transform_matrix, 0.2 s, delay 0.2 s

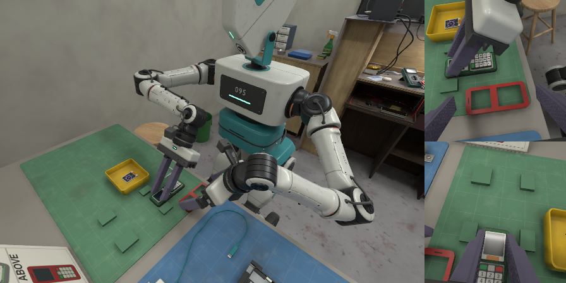R 538 23 25, 61 6 -79, 8 -100 0, 33. L 454 118 47, 5 -64 -77, -100 -7 0, 128. Base. Camera 726 409 538, -58 -54 -61, -70 71 4
right matrix: 0.785 0.085 0.614 0.538 0.064 -0.996 0.055 0.023 0.617 -0.004 -0.787 0.025; gripper: 0.033
left matrix: 0.058 -0.997 0.046 0.454 -0.763 -0.074 -0.642 0.118 0.644 0.002 -0.765 0.047; gripper: 0.128
base: 0.000 0.000 0.000

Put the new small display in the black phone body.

right matrix: 0.785 0.085 0.614 0.538 0.065 -0.996 0.055 0.023 0.616 -0.004 -0.788 0.025; gripper: 0.054
left matrix: 0.058 -0.997 0.046 0.454 -0.763 -0.074 -0.642 0.117 0.644 0.002 -0.765 0.048
